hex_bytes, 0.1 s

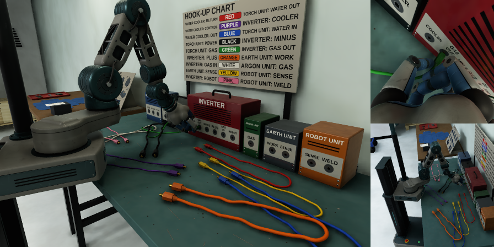R 19 336 1053, 51 75 42, 63 0 -77, 3, tips 0 -7 156, -14 0 124, 0 16 157, 24 0 95. Base. Camera 391, -1 28 96, 100 2 0

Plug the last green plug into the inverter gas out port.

800800800800800800FFF800800800800800800800800800800800800800800800
